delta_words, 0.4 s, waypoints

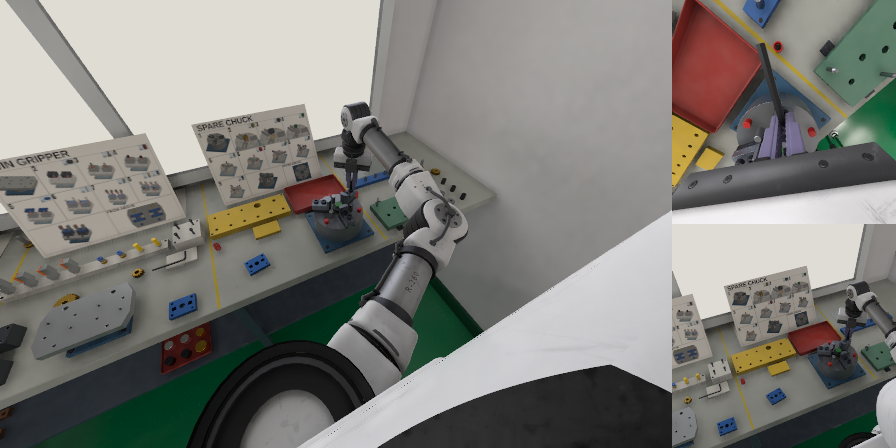R 52 481 604, 0 100 0, 98 0 -21, 7. Base. Head -26 49. Camera 1472, 0 75 66, 100 0 0

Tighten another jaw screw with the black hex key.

R near 1 cw 40 close 7 B500500500
